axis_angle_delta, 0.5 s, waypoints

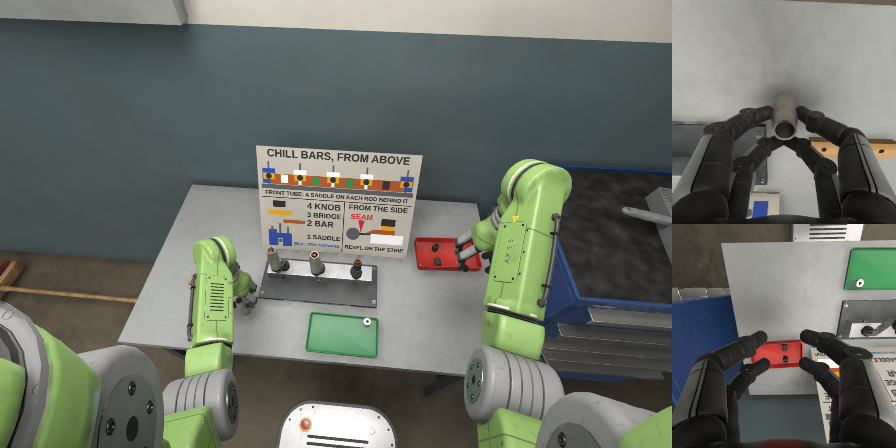R 464 -283 1042, 0 0 -100, -1 100 0, 35, tips 18 -26 146, 18 26 146, -18 26 146, -18 -25 146. L 413 301 816, 0 0 -100, -1 100 0, 21, tips 19 19 146, 18 -19 146, -18 -4 146, -18 5 146. Base. Head 5 55. Camera 104 6 1666, 57 5 -82, 9 -100 0

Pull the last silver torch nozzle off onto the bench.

right position: 0.0 0.0 0.0; gripper: 3.6; thumb: 0.0 0.0 0.0; index: 0.0 0.0 0.0; middle: 0.0 0.0 0.0; ring: 0.0 0.0 0.0
left position: 0.1 0.0 0.0; gripper: 0.9; thumb: 0.0 0.0 0.0; index: 0.0 0.0 0.0; middle: 0.0 0.0 0.0; ring: 0.0 0.0 0.0
base: 0.0 0.0 0.0
head: 0.1 0.0
